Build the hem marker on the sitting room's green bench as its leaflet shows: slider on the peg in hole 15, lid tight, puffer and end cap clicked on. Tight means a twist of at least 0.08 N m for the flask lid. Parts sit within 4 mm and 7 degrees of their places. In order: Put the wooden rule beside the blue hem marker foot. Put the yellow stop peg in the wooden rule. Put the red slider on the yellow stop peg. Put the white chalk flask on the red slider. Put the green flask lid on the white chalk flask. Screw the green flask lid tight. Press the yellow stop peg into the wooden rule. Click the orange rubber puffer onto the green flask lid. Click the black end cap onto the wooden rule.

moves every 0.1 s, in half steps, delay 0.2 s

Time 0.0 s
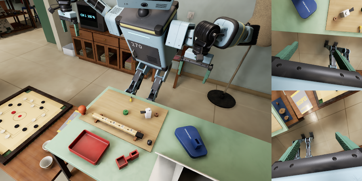C539 R401584491500600499418500557110e404533568 L572598396499600500418499557110e640556432

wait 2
L502506498500498500500
L504512496502496502500
L506520497502494502500
L507528495502492502500
L503536494504492502500
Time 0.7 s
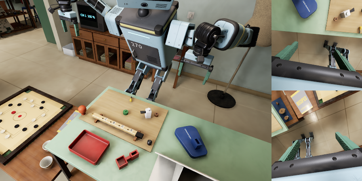C539 R401584491500600499418500557110e404533568 L573601396498600501416498555110e640560432

L499544494506492505500e501552488
L492548495504492504500e498564484
L482552496504496502500e490566479
L472552499504498500500e481564470
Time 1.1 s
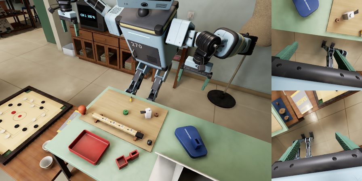C539 R401583491500600499418500557110e404532568 L573610395495600504413494549110e641571429

L462550500e474562467
L454546501500502500500e468556466
L449540502500506500500e462550466
L445532504498506498500e460540465
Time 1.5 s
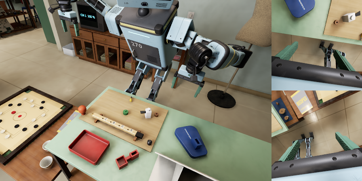C539 R401584491500600499418500557110e404533568 L564622395495600506414493550110e636584423

L445528502496506498500e456528465
L449522504494508495500e457524467
L457514503494508495500e461516473
L464508502494506497500e468508478
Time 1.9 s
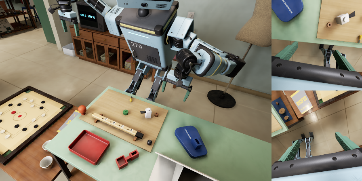C539 R401584491500600499418500557110e404533568 L554627395498600504416496554110e626592415

L474508501496504498500e476504483
L484504502498504500500
L492500501498502500500
hold
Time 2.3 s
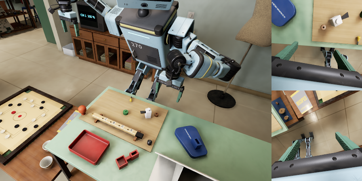C539 R401584491500600499418500557110e404533568 L548628395500600501418499557110e620593411

hold
L496502496500496500460
L470510481495472493460e460508479
L444518464491448487460e424506459
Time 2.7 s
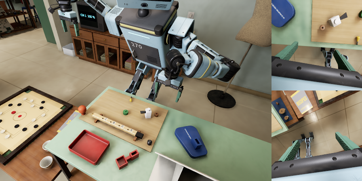C539 R401584491500600499418500557110e404533568 L547629395500600500417500556102e620593411

L429520454488438485465e408492456
L429518454485436486500e406480459
L429516454481434488500e407470466
L431522454479436488500e407468471
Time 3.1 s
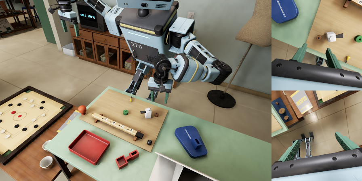C539 R401583491499600499418500557110e404532568 L533632386512599494402512516052e601592402

L429518452477436489500e404462479
L431518450475436491500e399470487
L429520450473438493500e396488494
L429524452473440493500
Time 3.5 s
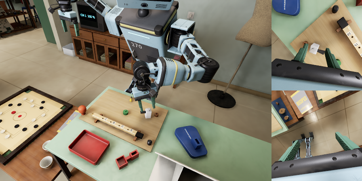C539 R401583491500600499418500557110e405532568 L517637375527595486410519460052e580585397

L427522454471440493500
L429518454468440494500
L434518458468448496500
L441518465470454497500
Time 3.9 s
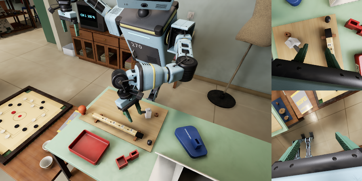C539 R401584491500600499418500557110e405533568 L501641365539590481438510422052e555587399

L455514475476464499500
L477508487488482501500
hold
hold
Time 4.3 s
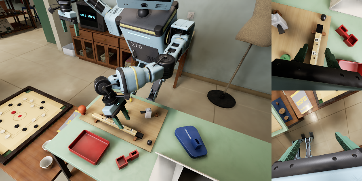C539 R401584491500600499418500557110e405533568 L494643360545586478456500410052e538588406

hold
L511520495
L523538491
L525542489
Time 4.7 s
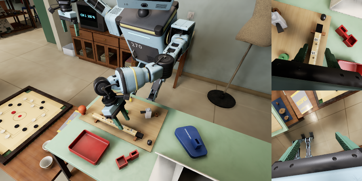C539 R401584491500600499418500557110e405533568 L495646360545587478456500410052e539589406

L517534492e510510499
L513530493e506508499
L513528493
L510520497
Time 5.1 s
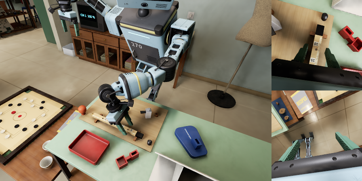C539 R401583491500600499418500557110e404532568 L499652358545587477456499410052e541592405

hold
hold
hold
hold
L500500500500500500460
